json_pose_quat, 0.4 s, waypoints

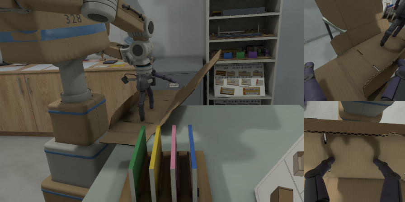R 337 -27 818, 0 1 -100, -7 100 1, 99, tips 0 -59 146, 0 57 147. L 315 189 847, 71 -49 -50, -54 -84 5, 126, tips 0 102 126, 0 -102 128. Base. Camera 683 -842 1169, -35 88 -33, 94 34 -7
{"right": {"position": [0.337, -0.027, 0.818], "rotation": [0.001, 0.037, -0.999, -0.004], "gripper": 0.099, "thumb": [0.000, -0.059, 0.146], "index": [0.000, 0.057, 0.147]}, "left": {"position": [0.315, 0.189, 0.847], "rotation": [0.163, 0.834, -0.231, 0.473], "gripper": 0.126, "thumb": [0.000, 0.102, 0.126], "index": [0.000, -0.102, 0.128]}, "base": [0.000, 0.000, 0.000]}

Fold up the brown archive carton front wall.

{"right": {"position": [0.335, -0.029, 0.808], "rotation": [-0.001, 0.037, -0.999, 0.003], "gripper": 0.103, "thumb": [0.000, -0.058, 0.146], "index": [0.000, 0.061, 0.147]}, "left": {"position": [0.262, 0.198, 0.838], "rotation": [0.171, 0.829, -0.372, 0.381]}}
